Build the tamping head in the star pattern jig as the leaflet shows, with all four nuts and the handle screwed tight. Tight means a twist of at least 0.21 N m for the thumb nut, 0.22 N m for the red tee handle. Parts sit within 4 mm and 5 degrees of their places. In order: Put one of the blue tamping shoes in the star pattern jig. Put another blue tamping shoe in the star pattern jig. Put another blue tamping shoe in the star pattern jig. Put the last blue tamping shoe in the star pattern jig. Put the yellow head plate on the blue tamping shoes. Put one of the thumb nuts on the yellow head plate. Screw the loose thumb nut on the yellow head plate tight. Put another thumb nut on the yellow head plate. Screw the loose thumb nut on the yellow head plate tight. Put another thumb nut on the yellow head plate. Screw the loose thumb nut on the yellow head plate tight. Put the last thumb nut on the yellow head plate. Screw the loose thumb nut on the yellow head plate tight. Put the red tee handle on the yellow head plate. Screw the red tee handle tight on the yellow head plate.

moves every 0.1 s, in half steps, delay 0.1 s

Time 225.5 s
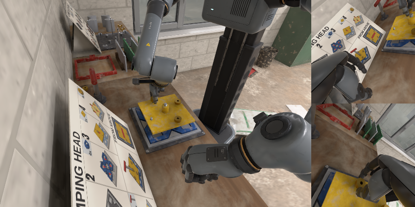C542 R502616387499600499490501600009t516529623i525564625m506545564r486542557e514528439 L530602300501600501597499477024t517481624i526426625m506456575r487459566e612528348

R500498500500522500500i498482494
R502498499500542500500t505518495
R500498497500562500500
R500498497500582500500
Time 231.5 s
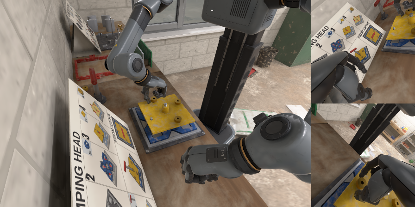C542 R500616387499600499584502555018t517522624i526570625m506544575r487540566e505533446 L530603300501600501597499477024t517481624i526426625m506456575r487459566e612528348

R507498502501396502500
R505500503501396502500e518466481
R502500503503402500500
R501498502502436499500
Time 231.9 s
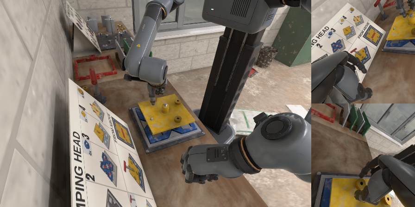C542 R501616387499600498510502599018t517522624i526570625m506544575r487540566e515532439 L530602300501600501597499477024t517481624i526426625m506456575r487459566e612528348

R503498500500476500500
hold
R500500500500500500500
hold
Rt500503500i500498500
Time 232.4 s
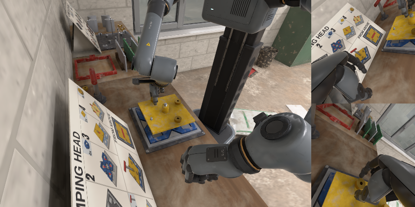C542 R502616387499600499490501600018t517522624i526570625m506544575r487540566e514527439 L530602300501600501597499477024t517481624i526426625m506456575r487459566e612528348

R503500500500504500500t500505500i499493500
R503500500500510500500t500505500i499490500
R503500500500518500500t500505500i500495500
R502500499500530500500t500502499
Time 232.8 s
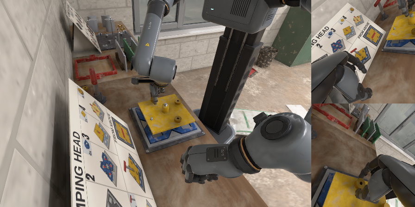C542 R502615387499600499496501600013t517525624i525566626m506544575r487540566e515528439 L530602300501600501597499477024t517481624i526426625m506456575r487459566e612528348

R502502496500558500500t501509498i499491497m500500498r500500499
R502502496500586500500t502515496i499484495m500500497r500500497
R500502497499598498500t502513497i499485495
R499502498499602498500t502514496i499484494m500500497r500500497
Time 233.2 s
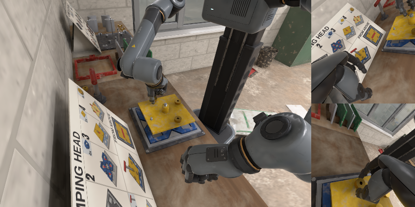C542 R501616387498600500545501589011t516527623i525565625m506544573r487541565e516536440 L530602300501600501597499477024t517481624i526426625m506456575r487459566e612528348

R498500497500602500500t503516496i499483494m500500497r500500497
R498500497500602500500t504517495m500500497
R496500498498600501500m500500497r500500497
R496500498497600500500m500500497r500500497
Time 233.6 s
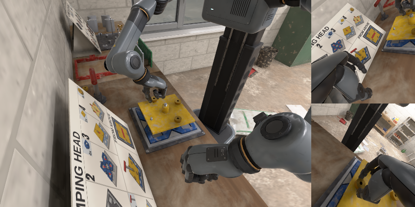C542 R501616387498600501595502532009t515528623i525564625m506544569r487541561e502536450 L530602300501600501597499477024t517481624i526426625m506456575r487459566e612528348

R497500500499602498500
R496500501499602498500i499483494m500500497r500501497
R496500501497602500500
R497500502498602501500
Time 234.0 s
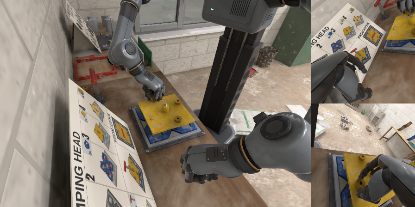C542 R500616388499600502594502465009t515528623i525564625m506544567r487541558e486530470 L530602300501600501597499477024t517481624i526426625m506456575r487459566e612528348

R497500502500602500500t506516496m500501498r500501499
R498502501499600498500
R501502502497598500500
R506502501500594500500
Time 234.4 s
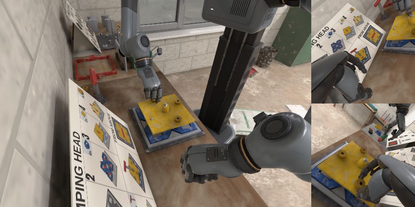C542 R501616389501600502533502405010t515527623i525563625m506545564r486542557e481520481 L530602300501600501597499477024t517481624i526426625m506456575r487459566e612528348

R504502502500582500500e570374389
R498498501500568503500t507518495r500501500e568414413
R500498503502562503500e552454441
R500500503501566502500e546474448
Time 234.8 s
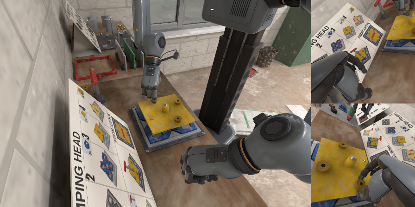C542 R502616389503600500474501403010t514527623i525562624m506545564r486543556e492496463 L530602300501600501597499477024t517481624i526426625m506456575r487459566e612528348

R500498503500580503500e543484451
R501498502501592504500e525508465
R503500500502598503500e498542484
R506500501503600500500e479574496
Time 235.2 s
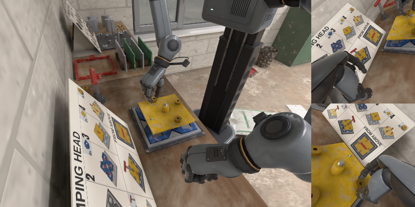C542 R502616389502600499422501438010t516527623i525562624m506545564r486543556e499494455 L530602300501600501597499477024t517481624i526426625m506456575r487459566e612528348

R504500502503602500500e487582490
R504500499503600500500
R506500498501602502500
R506500498501590502500e530542464
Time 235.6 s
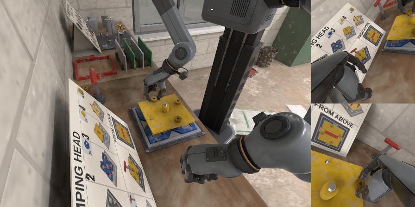C542 R502616389502600499400502501010t517527623i525563624m506545564r486543556e497509452 L530602300501600501597499477024t517481624i526426625m506456575r487459566e612528348

R505500496502550499500
hold
hold
Rt505517495i499485494
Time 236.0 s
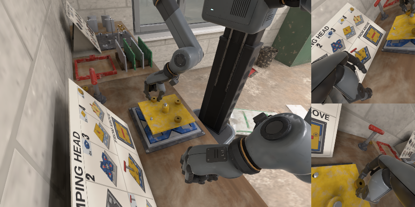C542 R503616388501600499409502542010t517527623i525563624m506545564r486543556e501514448 L530602300501600501597499477024t517481624i526426625m506456575r487459566e612528348

Rt504511497i499490497
R502500499500500500500t504507499i500495499
R502500499500496500500t502503499i500497499
R499500498500490500500t500499500i500499500
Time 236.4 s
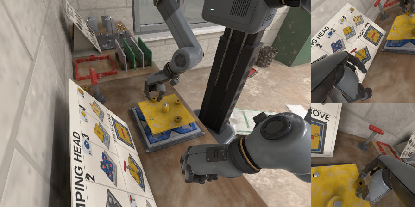C542 R503616388501600499409501541011t517527623i525564625m506545564r486543556e501514448 L530602300501600501597499477024t517481624i526426625m506456575r487459566e612528348

R497500500500460500500i500500499
R496500498500422500500t500498500i500501500e477462529
R496500498500402500500t500498500i500501500
R498500501499396498500t499497500i500503500
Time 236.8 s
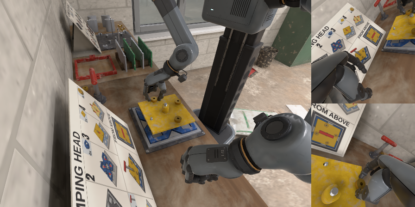C542 R502616388501600499401501510014t517525623i525566625m506545564r486543556e498510451 L530602300501600501597499477024t517481624i526426625m506456575r487459566e612528348

R497500502499396498500t499497500e452480568
R496500501499396498500t500499500m500499502r500499502
R497502500499396498500i500502500m500500506r500498506e454508580
R499502498499396498500m500500506r500497507
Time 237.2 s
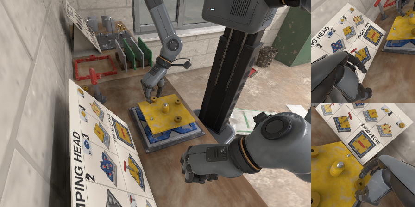C542 R502616389501600501430502429018t516522623i525569625m506544565r486543558e490505463 L530602300501600501597499477024t517481624i526426625m506456575r487459566e612528348

R498500497499396498500m500500506r500498507
R498500497499396498500m500500505
R498500497499394498500m500499505r500500503
R499500498499396498500
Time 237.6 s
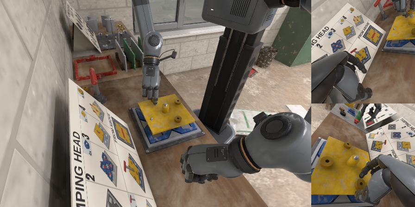C542 R502616389500600502502502400018t517522623i526570625m506544572r487540565e483507475 L530602300501600501597499477024t517481624i526426625m506456575r487459566e612528348

R498500497500396497500e502532486
R499500496500398497500
R499500498502396499500
R503498498502396499500
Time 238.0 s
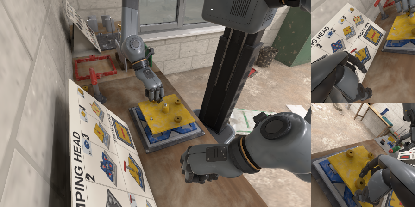C542 R501616389499600501573502431018t517522623i526570625m506544575r487540566e484513473 L530602300501600501597499477024t517481624i526426625m506456575r487459566e612528348

R503498498502396499500
R505498496500396500500
R505500496500396500500
R504500499502396499500e574570429
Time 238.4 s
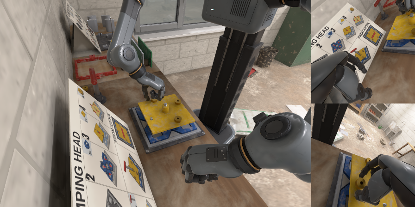C542 R500616388498600500600502494018t517522623i526570625m506544575r487540566e493522458 L530602300501600501597499477024t517481624i526426625m506456575r487459566e612528348

R504498499502398499500
R504500502501398502500
R506498501501396502500
R506498501501396502500e549506469
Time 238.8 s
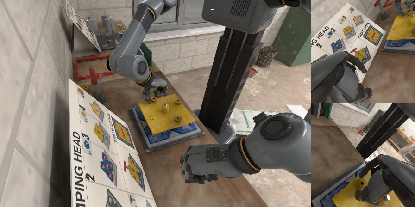C542 R501616387499600499567501574018t517522623i526570625m506544575r487540566e509534444 L530602300501600501597499477024t517481624i526426625m506456575r487459566e612528348

R506498501501396502500
R501498502500398500500e501448489
R501498502500428500500
R503498500500470500500
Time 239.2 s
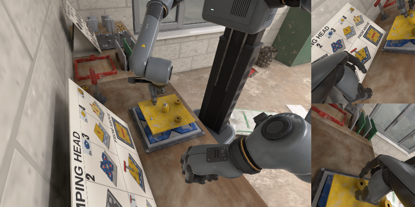C542 R502616387499600499504501600018t517522623i526570625m506544575r487540566e514530439 L530602300501600501597499477024t517481624i526426625m506456575r487459566e612528348

hold
hold
R502500499500504500500t500501500
R502500499500510500500t500506500i499494500
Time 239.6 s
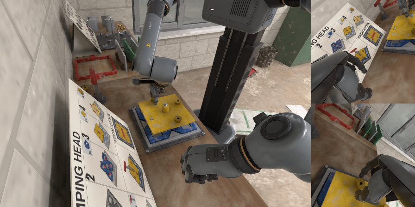C542 R502616387500600499491501600018t517522623i526570625m506544575r487540566e514527439 L530602300501600501597499477024t517481624i526426625m506456575r487459566e612528348

R502500499500520500500t500505500i500495500
R502500499500532500500t500505499i499495499m500500499
R500500497498560501500t501511497i499490497m500500497r500500497
R500500497500588500500t502517495i499484494
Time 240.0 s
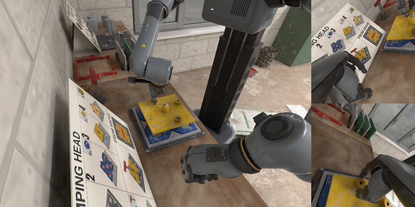C542 R502616387499600499512501599012t516526623i525567625m506544574r487540566e515531439 L530602300501600501597499477024t517481624i526426625m506456575r487459566e612528348

R499500498500600500500i499483495m500500497r500500497
R499500498500602500500t503516496m500500497r500500497
R497500500500602500500i499484495m500500497r500500497
R497500500499600498500t505516496m500500497r500500497
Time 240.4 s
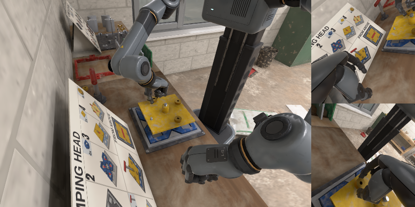C542 R501616387498600500577501563010t514528623i525565624m506544570r487540562e511538444 L530602300501600501597499477024t517481624i526426625m506456575r487459566e612528348

R496500498497600500500m500500497r500500497
R496500498497602500500
R497500500497602500500t506516496m500500497r500501497
R497500500499602498500
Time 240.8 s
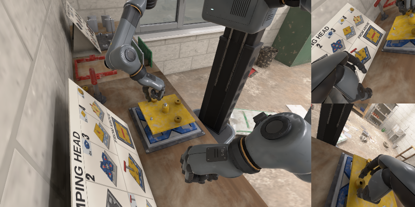C542 R501616388498600501600502491009t514528623i525565624m506544567r487540559e493533460 L530602300501600501597499477024t517481624i526426625m506456575r487459566e612528348

R497500502499600498500
R497500502498600501500m500501498r500501499e466458573
R500500503498602501500
R500500503498602501500
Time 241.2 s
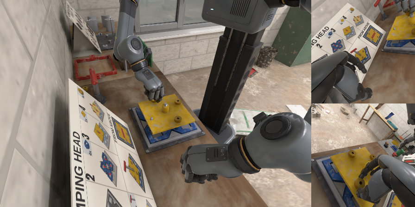C542 R501616388500600503564502424010t515528623i525565624m506544564r487542557e482527478 L530602300501600501597499477024t517481624i526426625m506456575r487459566e612528348

R504502502500596500500
R507502502499592498500
R504500502500582500500
R501498502500568503500t507518495i499487495r500501500e567418414
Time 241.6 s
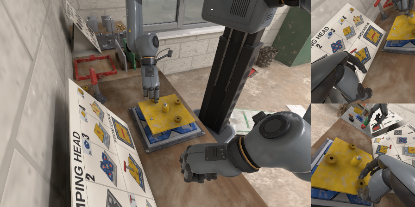C542 R502616389503600501498501400010t514527623i525563624m506545564r487542557e485505472 L530602301501600501597499477024t517481624i526426625m506456575r487459566e612528348

R501498502500562503500e547458447
R500498503501568502500e544474452
R501498502501580502500e542486454
R502498499501592504500e522512467
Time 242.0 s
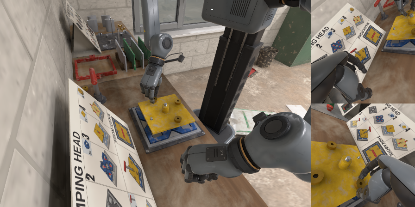C542 R502616389504600500447502415010t515527623i525563624m506545564r486543557e497493458 L530602301501600501597499477024t517481624i526426625m506456575r487459566e612528348

R504498499502598503500e496544485
R506500501501602502500e478576497
R504500502501602502500e488580489
R506500501503600500500
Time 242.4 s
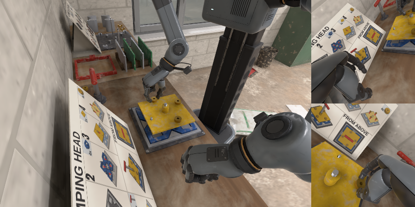C542 R502616389502600498403502475010t515527623i525563624m506545564r486543557e496502455 L530602300501600501597499477024t517481624i526426625m506456575r487459566e612528348

R506500498503602500500
R506500498503586500500
R506500498501546502500
R503500498500512500500
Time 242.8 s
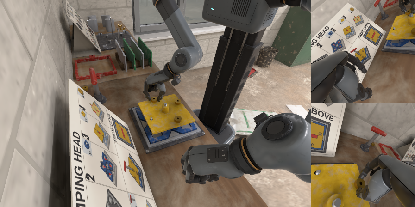C542 R503616388501600499407501537010t516528623i525564624m506545564r486543557e500514449 L531602300501600501597500477024t517481624i526426625m506456575r487459566e612528348

Re505494496
hold
hold
R502500499500494500500t504510498i499491498
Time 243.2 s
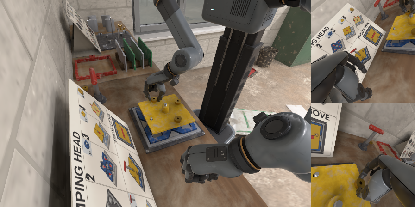C542 R503616388501600499409501542009t516528623i525564624m506545564r486543557e501515448 L530602300501600501597499477024t517481624i526426625m506456575r487459566e612528348

R499498498500482500500t501501500i500498500
R497498500500448500500t500499500i500501500
R496500498500414500500t500498500e475462530
R496500498500400500500t500498500i500501500
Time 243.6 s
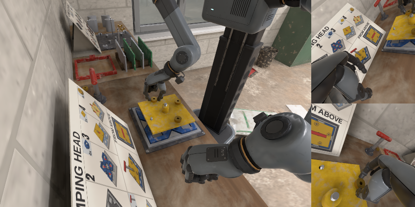C542 R503616388501600499403501523012t516527623i525566625m506545564r486543557e499512450 L530602300501600501597499477024t517481624i526426625m506456575r487459566e612528348

R497500500499396498500i500501500
R497500502499396498500e452486568
R498500501499396498500i500500499e448504579
R497502500499396498500t500498500i500501500m500499505r500498504
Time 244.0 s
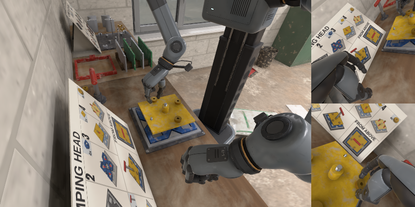C542 R503616388501600500420501439015t516525623i525567624m506545564r486543557e491505460 L530602300501600501597499477024t517481624i526426625m506456575r487459566e612528348

R496502498499396498500i500502500m500500506r500498506
R496502498500396500500m500500506
R498500497499396498500m500500505r500499505
R498500497500396497500t501499500i500501501m500499504r500499504
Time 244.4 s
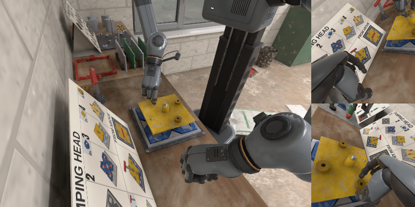C542 R502616389500600502488502401017t516523624i526569624m506544570r487541562e484506473 L530602300501600501597499477024t517481624i526426625m506456575r487459566e611527348

R498500497500396497500m500499504
R499500498500398497500m500500502r500500502e503538485
R500500497499396498500m500500502
R500500497502396499500
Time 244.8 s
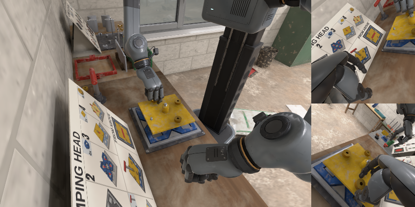C542 R501616389499600502555502416018t517522623i526570625m506543574r487540566e483511474 L530602300501600501597499477024t517481624i526426625m506456575r487459566e612528348

R502496496502396499500
R505500496502396499500
R505498496500396500500
R505498496500398500500
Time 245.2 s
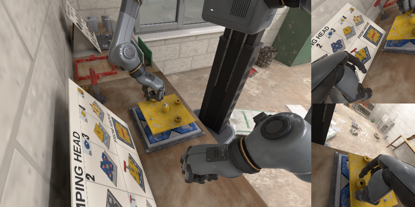C542 R500616388498600501598502481018t517522623i526570625m506543575r487540566e490521460 L530602300501600501597499477024t517481624i526426625m506456575r487459566e612528348

R504500499502398499500e577572429
R506500501502396499500
R504500502501398502500
R507498499501396502500i500501500
